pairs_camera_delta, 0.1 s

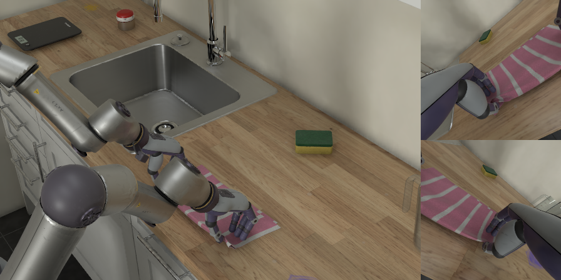R 37 203 1458, 4 81 58, 81 -37 45, 24, tips 16 31 137, 24 71 137, 6 72 138, -14 72 134. L -102 98 1612, 3 81 58, -81 36 -46, 24, tips 16 -31 136, 24 -72 138, 5 -72 137, -14 -72 134. Camera 1042, -4 -81 -58

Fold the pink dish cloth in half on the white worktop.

R: position x=-3 y=-13 z=-12 rotation rx=+0.1 ry=+0.0 rz=+0.0 grip=-1 thumb thumb_x=+0 thumb_y=+0 thumb_z=+0 index index_x=+0 index_y=+0 index_z=+0 middle middle_x=+0 middle_y=+0 middle_z=+0 ring ring_x=+0 ring_y=+0 ring_z=+0 | L: position x=-4 y=-12 z=-10 grip=-1 thumb thumb_x=+0 thumb_y=+0 thumb_z=+0 index index_x=+0 index_y=+0 index_z=+0 middle middle_x=+0 middle_y=+0 middle_z=+0 ring ring_x=+0 ring_y=+0 ring_z=+0
